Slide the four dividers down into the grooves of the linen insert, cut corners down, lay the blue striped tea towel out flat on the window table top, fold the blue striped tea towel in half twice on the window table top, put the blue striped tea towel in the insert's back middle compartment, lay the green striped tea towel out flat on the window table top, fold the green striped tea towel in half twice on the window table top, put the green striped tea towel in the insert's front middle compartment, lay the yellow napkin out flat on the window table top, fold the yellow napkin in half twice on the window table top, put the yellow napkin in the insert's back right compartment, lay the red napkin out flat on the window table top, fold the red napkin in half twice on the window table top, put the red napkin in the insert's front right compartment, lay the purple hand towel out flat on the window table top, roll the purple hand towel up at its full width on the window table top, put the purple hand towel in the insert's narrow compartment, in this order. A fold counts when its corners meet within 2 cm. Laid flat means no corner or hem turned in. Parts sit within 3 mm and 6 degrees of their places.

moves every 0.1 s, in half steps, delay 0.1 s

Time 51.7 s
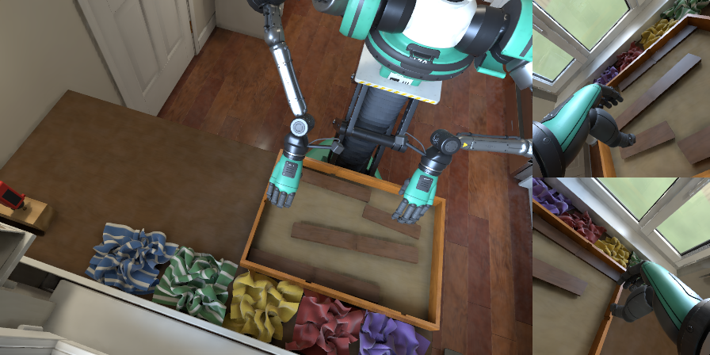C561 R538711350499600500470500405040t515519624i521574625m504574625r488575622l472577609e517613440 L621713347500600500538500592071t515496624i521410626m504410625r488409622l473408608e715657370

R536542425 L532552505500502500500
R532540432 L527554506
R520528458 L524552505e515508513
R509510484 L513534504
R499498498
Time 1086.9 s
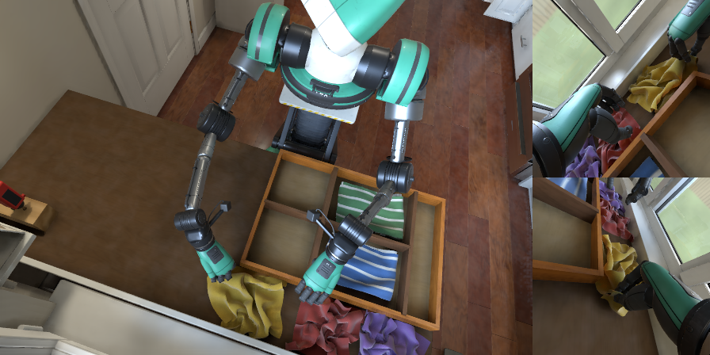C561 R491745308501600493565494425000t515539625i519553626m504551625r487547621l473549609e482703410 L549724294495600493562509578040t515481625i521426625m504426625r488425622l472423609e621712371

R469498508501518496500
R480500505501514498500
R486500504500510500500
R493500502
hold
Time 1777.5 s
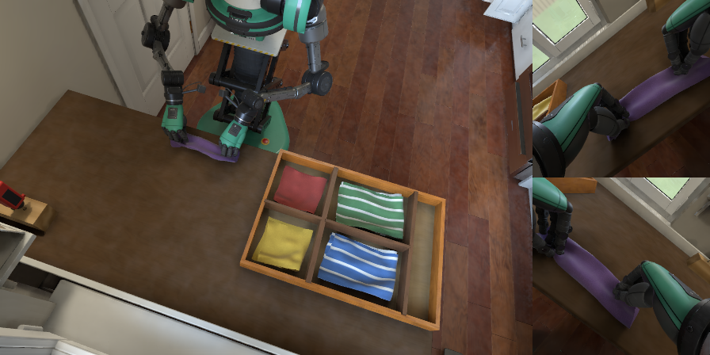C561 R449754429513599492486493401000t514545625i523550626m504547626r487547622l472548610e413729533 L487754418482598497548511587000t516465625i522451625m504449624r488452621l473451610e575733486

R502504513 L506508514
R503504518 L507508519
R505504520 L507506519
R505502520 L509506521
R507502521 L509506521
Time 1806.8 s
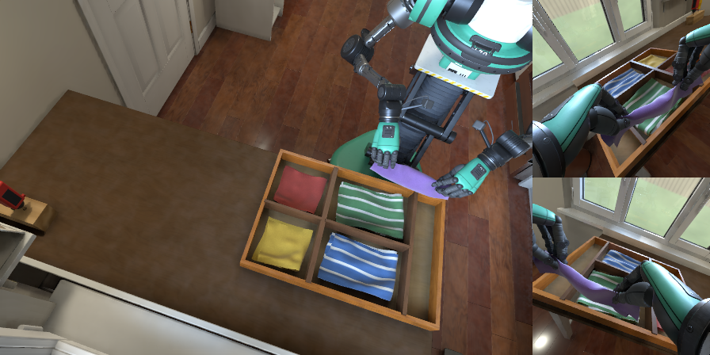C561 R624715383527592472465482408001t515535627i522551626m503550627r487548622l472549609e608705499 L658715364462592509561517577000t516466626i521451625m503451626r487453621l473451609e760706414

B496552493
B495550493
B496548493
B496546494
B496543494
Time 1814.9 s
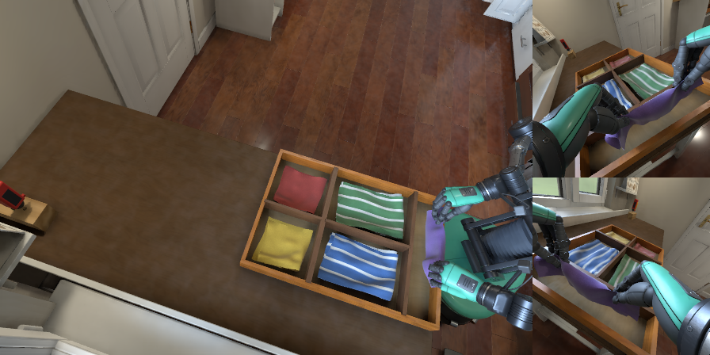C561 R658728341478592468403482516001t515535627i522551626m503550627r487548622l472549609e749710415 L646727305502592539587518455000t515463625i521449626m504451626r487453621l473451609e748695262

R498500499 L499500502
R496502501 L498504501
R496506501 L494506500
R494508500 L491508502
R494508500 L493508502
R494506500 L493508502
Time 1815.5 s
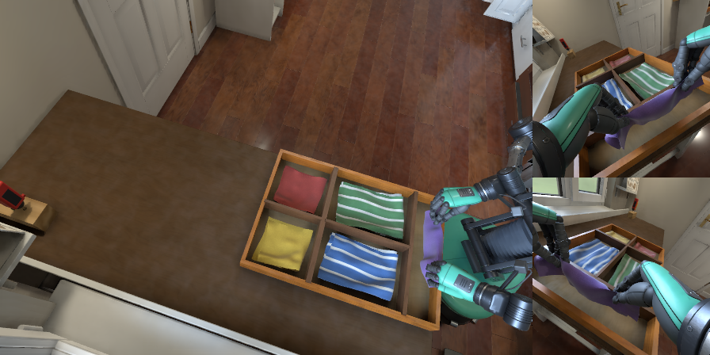C561 R657730341478592468403482516001t515535627i522551626m503550627r487548622l472549609e749710415 L645729306502592539587517455000t515463625i521449626m504451626r487453621l473451609e747695263

R493508502 L494508500
R493510502 L493510502
R494510500498502499500 L495510503
R496508501 L496510501
R498510501 L498510501
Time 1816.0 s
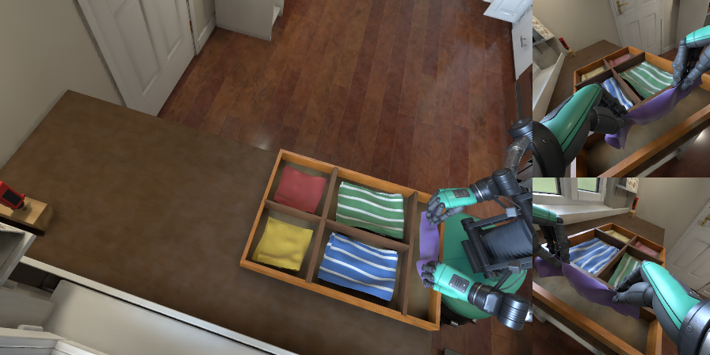C561 R655732342478592467403482517001t515535627i522551626m503550627r487548622l472549609e748710415 L643732306502592539587518455000t515463625i521449626m504451626r487453621l473451609e746695265

R498510501 L498510501
R498512499 L498512499500502500500
R498510499 L498512499
R500512500 L500512500
R502512501 L500512500
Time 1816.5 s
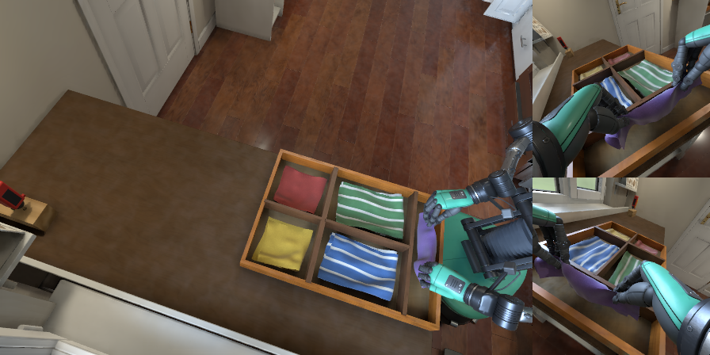C561 R655735342478592467403482517001t515535627i522551626m503550627r487548622l472549609e749710415 L643735306502592539587518454000t515463625i521449626m504451626r487453621l473451609e745695266

R502512501 L500512500
R500510500 L500510500
R500510500 L499510502
R500510500 L498512501
R500512500 L498512501
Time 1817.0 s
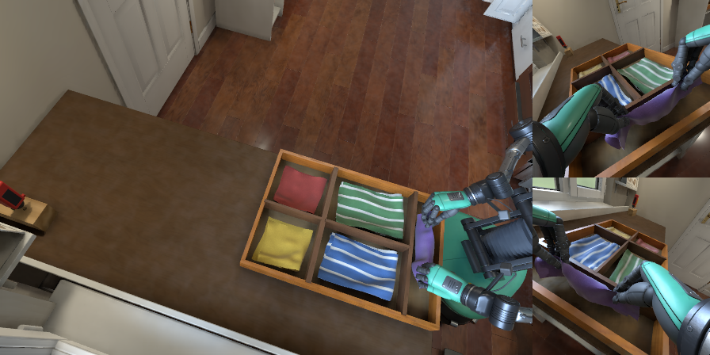C561 R655738342478592467403482517001t515535627i522551626m503550627r487548622l472549609e750710415 L643738306502592539587518454000t515463625i521449626m504451626r487453621l473451609e745696267

R500512500 L500510500
R500512500 L500510500
R501512498 L500512500
R500512500 L500512500
R500510500 L502510501
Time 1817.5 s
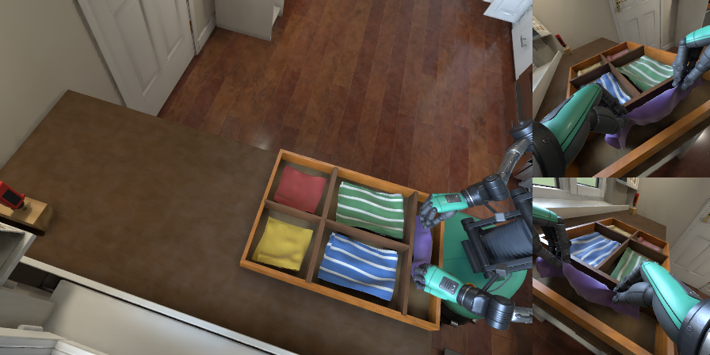C561 R655741342478592467403482517001t515535627i522551626m503550627r487548622l472549609e750711414 L642741306502592539587518454000t515463625i521449626m504451626r487453621l473451609e744696268

R498508501 L502508501
R498506499 L500508500
R500504500
hold
hold
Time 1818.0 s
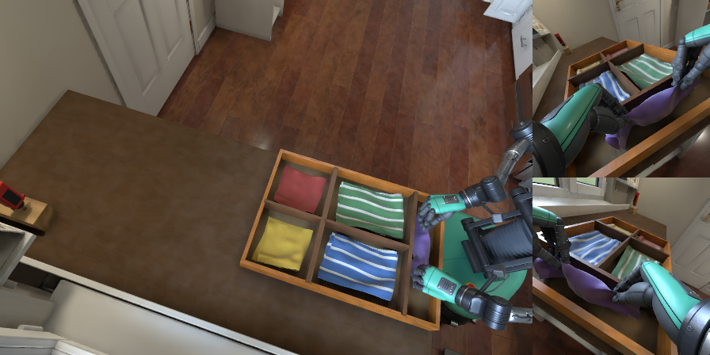C561 R654743342478592467403482517001t515535627i522551626m503550627r487548622l472549609e750711414 L642743306502592539587518454000t515463625i521449626m504451626r487453621l473451609e744696269

hold
L502500501
R502500501
R504502499 L504502499
R506504500501500498500 L505504497498500499500
R506506500 L507504498499498498500
R507506498501498496500 L507504498499498498500
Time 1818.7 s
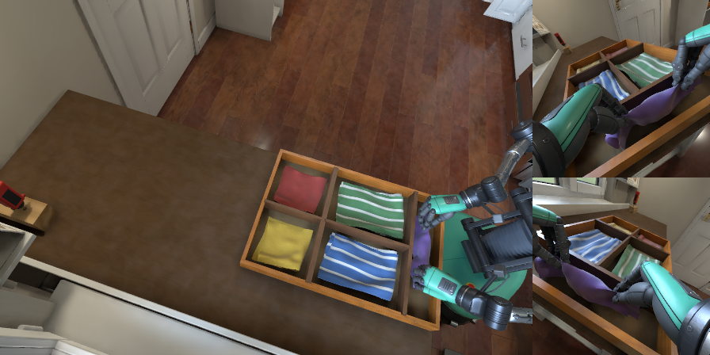C561 R655744342478592467403483517001t515535627i522551626m503550627r487548622l472549609e751711414 L643744306502592539587517454000t515463625i521449626m504451626r487453621l473451609e745696268

R507508498501498496500 L509504496499500498500
R507506498499500496500 L509504496497500497500
R507506498499500496500e497498503 L509506498497500497500
R507506498502500494500e495498503 L507508498497500497500
R507508498502500494500 L507508498497500497500
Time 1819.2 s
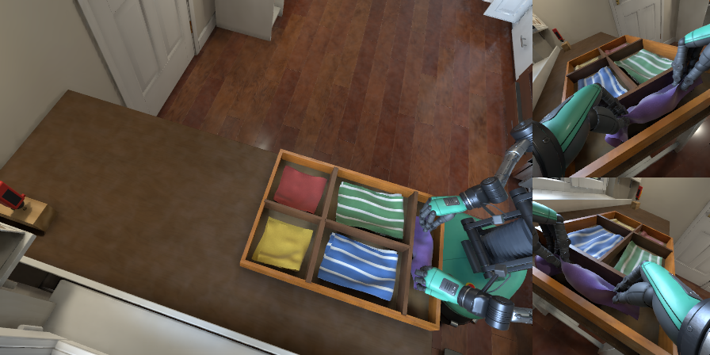C561 R657746341482593468402487516001t515535627i522551626m503550627r487548622l472549609e751711414 L646745305505593537588514454000t515463625i521449626m504451626r487453621l473451609e746697267

R507510498502500494500 L507508498495500496500
R507510498502500494500 L506508500495500496500
R507508498502500494500 L505508497495500496500
R506506500502500494500 L505506497497500497500
R506506500
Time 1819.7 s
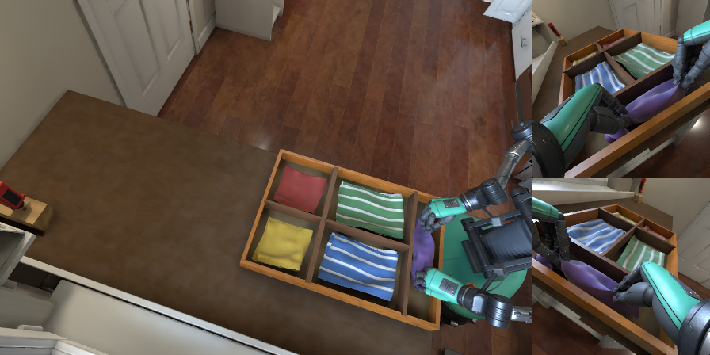C561 R659748341486594469402491516001t515535627i522551626m503551627r487548622l472549609e750711413 L647747305507594533588509454000t515463625i521449626m504451626r487453621l473451609e746697267

L502502501498500499500
L502502501
hold
Rt502525493i498491497
Rt502527492i498490496m502492496
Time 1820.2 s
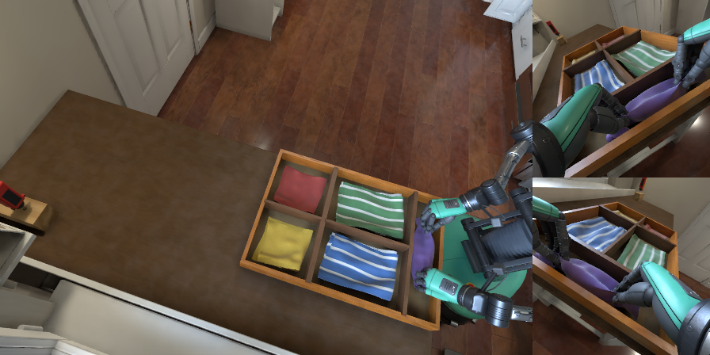C561 R660749341488594469402492516001t515535627i522551626m503551627r487548622l472549609e750711413 L647748304508594532588508454000t515463625i521449626m504451626r487453621l473451609e747697267

Rt502524493i499491496m501493496
Rt501521494i499490497
Rt501521494
hold
Rm502493497
hold
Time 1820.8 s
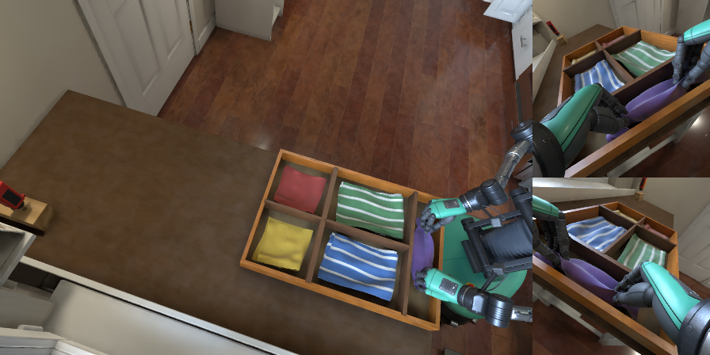C561 R660749341488594469402492516001t515536627i521553626m503551627r487548622l472549609e751711413 L647748304508594532588509454000t515463625i521449626m504451626r487453621l473451609e747697267

hold
R498498501 L498498499
R496498501t501517495i499493497m500496497r500502500l500503500 L496498501t500490496i500505498m500502498r500497501l499497500
Rt500505497i500502499m500504498r500507500l499509501 Lt500498498i500497500m500494499r500490501l499493500
Rt500496497i500510500m500511498r500510500l499516501 Lt500505499i500494499m500488499r500486500l499487500
Rt500493498i500510500m500510499r500512499l500511500 L500498500t500507499i500487500m501487500
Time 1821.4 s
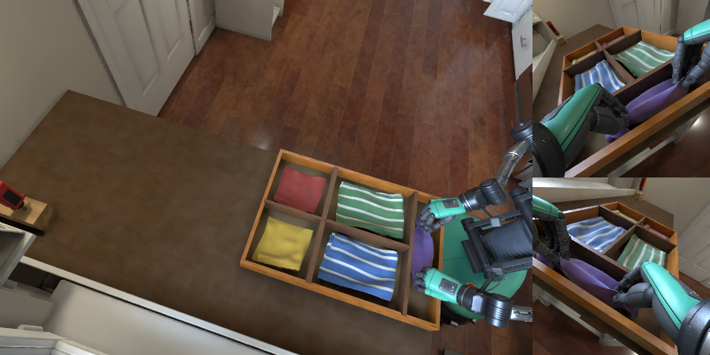C561 R659749341488594469402492516001t515537626i521554626m504553626r487551622l472553610e750711413 L647748305508594532588508454000t515463625i521448626m504449626r487449622l472448609e746697267

Rt500491499i500508500m500508500r500509499 Lt500507500i500489500r500492500
Rt500496500i500503499m500503500l501503499 Lt500503500i500494500l501495500
hold
hold
hold
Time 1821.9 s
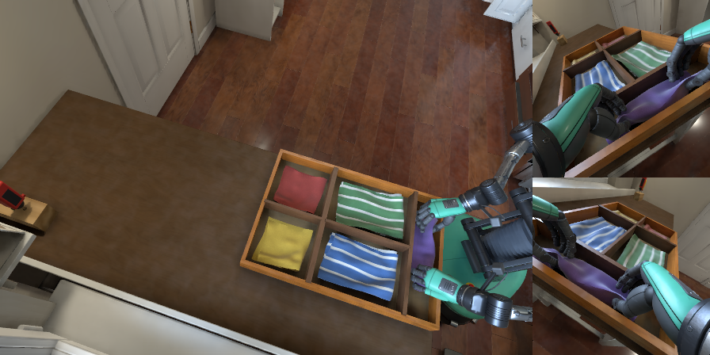C561 R659749341488594469402492516019t515530624i521564625m504563625r487563621l472565609e750711413 L647748305508594532588508454018t515470624i521436625m504436626r487436622l472435609e746697267

hold
R500494500 L500496500
R500490500 L500490500
R500486500 L500484500
R502482501 L500482500
R501480502 L500480500
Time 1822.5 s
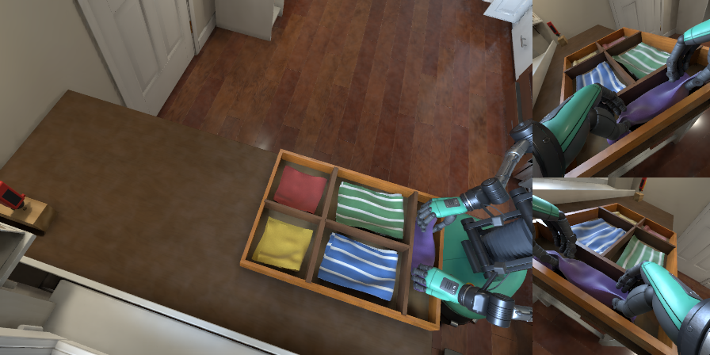C561 R659746341488594469402492516018t515530624i521564625m504563625r487564621l472566609e750711413 L647745305508594532588508454018t515470624i521436625m504436626r487436622l472434609e746696266

R499480502 L500480500
R498480499 L500480500
R500482500 L500480500
R500484500 L500484500
R500488500 L502488501
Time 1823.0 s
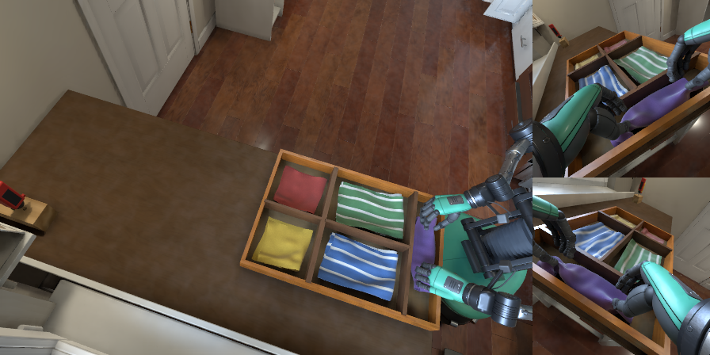C561 R659742341488594469402492516018t515530624i521564625m504563625r487564621l472566609e749710413 L647741304508594532588508454018t515470624i521436625m504436626r487436622l472434609e746696265

hold
hold
hold
hold
R500490500 L500490500
R502480499 L502480501
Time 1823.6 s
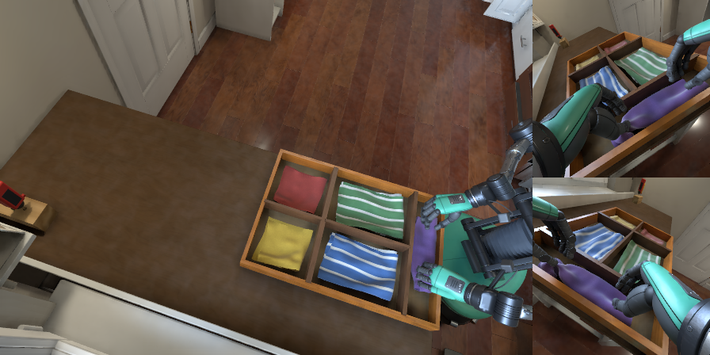C561 R659741341488594469402492516018t515530624i521564625m504563625r487564621l472566609e749710413 L647740305508594532588508454018t515470624i521436625m504436626r487436622l472434609e746696265

R504468499 L504468499
R509462498 L509462496
R516462496 L517462492
R525468493 L526468491
R532474490e504502501 L532474490501500498500
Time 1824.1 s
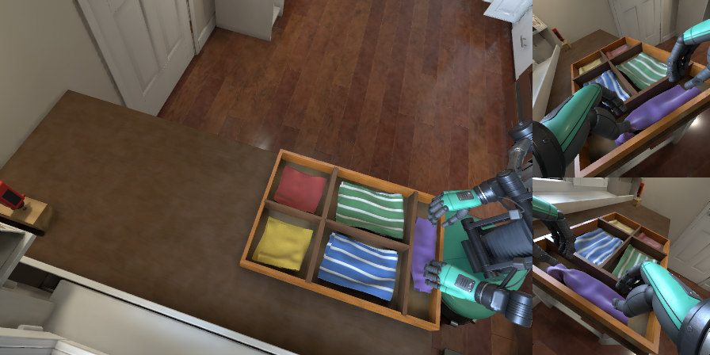C561 R661732340487594469402492516018t515530624i521564625m504563625r487564621l472566609e749710413 L649731304508594532588509454018t515470624i521436625m504436626r487436622l472434609e748695262

R536476491 L534476489
R536476491 L535476487
R535478493e500500506 L535476487
R529482494e495498509 L529482492
R520488495e499498504 L520488495
